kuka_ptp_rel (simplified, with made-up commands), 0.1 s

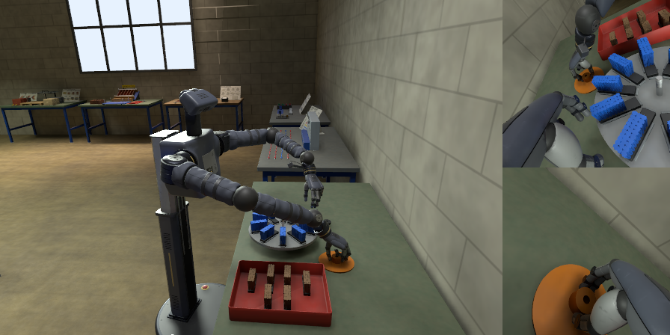R joints 79 12 -113 51 -111 33 -134, 717 -71 823, 0 0 -100, 97 23 0, 33, tips 15 22 125, 24 70 126, 7 70 126, -10 40 66, -21 40 59. L joints 87 51 -99 94 103 -44 -14, 563 170 953, -9 -7 -99, -62 79 0, 61, tips 15 -9 124, 23 -85 125, 7 -85 125, -10 -41 66, -21 -40 59. Torso joints 719. Base. Camera 761 -1270 1645, -31 89 -33, 95 32 -3

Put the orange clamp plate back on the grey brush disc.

R: PTP_REL {A1 0.02, A2 0.04, A3 -0.01, A4 0.08, A5 -0.06, A6 0.00, A7 0.08}
R: GRIP(17.7)
R: SET_thumb({thumb_x 1.5, thumb_y 14.7, thumb_z -3.8})
R: SET_index({index_x -0.8, index_y -5.6, index_z -1.2})
R: SET_middle({middle_x -0.4, middle_y -5.3, middle_z -2.1})
R: SET_ring({ring_x 0.1, ring_y 0.3, ring_z -1.6})
R: SET_little({little_x 0.4, little_y 0.0, little_z -1.4})
L: PTP_REL {A1 0.02, A2 0.02, A3 -0.01, A4 0.05, A5 -0.03, A6 0.01, A7 0.04}
L: GRIP(61.4)
